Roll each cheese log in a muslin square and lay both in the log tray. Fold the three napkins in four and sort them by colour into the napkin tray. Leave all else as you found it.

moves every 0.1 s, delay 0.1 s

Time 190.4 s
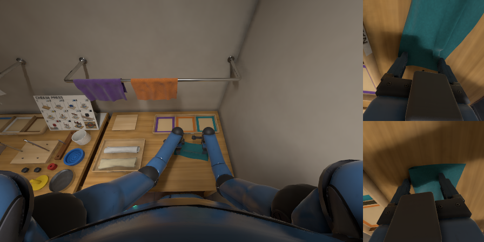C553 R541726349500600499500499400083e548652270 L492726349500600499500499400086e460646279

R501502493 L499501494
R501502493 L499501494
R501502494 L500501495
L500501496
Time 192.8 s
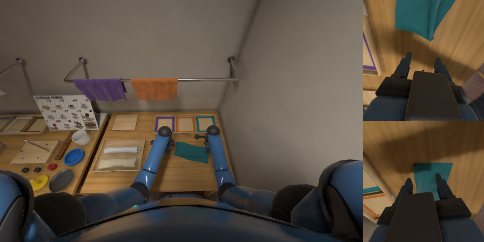C553 R544711343500600500500500400061e550653263 L474709340500600500500500400061e450652263

R500500500 L500500500500500500500
R500499500500500500496
L500500499500500500496
hold
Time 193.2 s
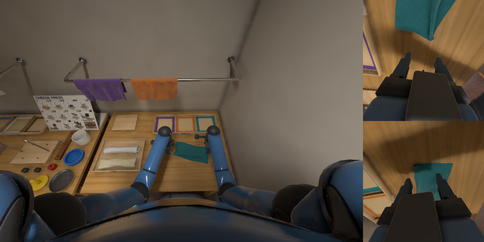C553 R544711343500600500500500400064e550653263 L474709340500600500500500400064e450652263

R500500500500500500506
L500499500500500500506
hold
R499501500500500500489
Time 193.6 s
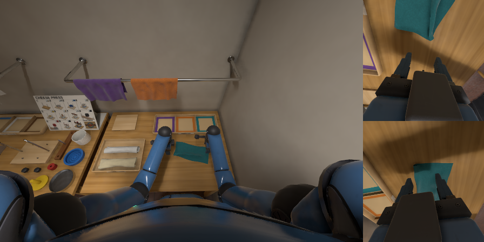C553 R544711343500600500500500400060e550653263 L474709339500600500500500400060e450652263

R496504500499502500500
R492508500499505500477
R489514500499507500500
R489518500499509500478
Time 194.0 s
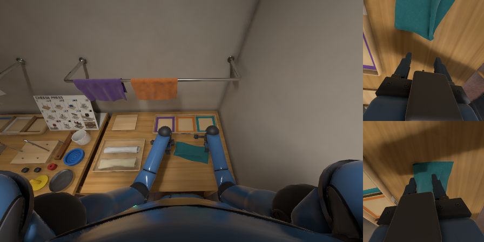C553 R543713343500600499496499400035e549653264 L474709339500600500500500400060e450652263

R493521500499508500500
R497521500499506500500
R499518500499504501500
R499514500500501501508
